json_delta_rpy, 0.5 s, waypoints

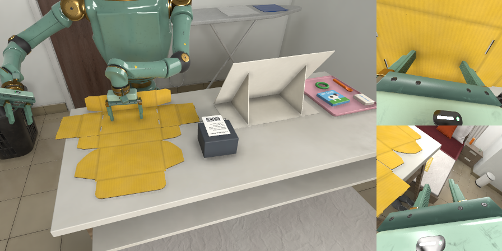R 595 -380 883, 83 33 -45, 55 -63 55, 46. L 496 -33 795, 0 0 -100, 0 -100 0, 110. Base. Camera 1351 127 1400, -78 9 -62, 12 99 -1

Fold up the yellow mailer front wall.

{"right": {"position": {"x": -57.6, "y": 3.1, "z": -57.7}, "rotation": {"roll": 46.6, "pitch": 39.5, "yaw": -0.3}}, "left": {"position": {"x": 0.3, "y": 0.7, "z": -2.5}, "rotation": {"roll": 0.0, "pitch": 0.1, "yaw": 0.0}}, "base": {"forward": 0.0, "left": 0.2, "turn_left": 0.0}}
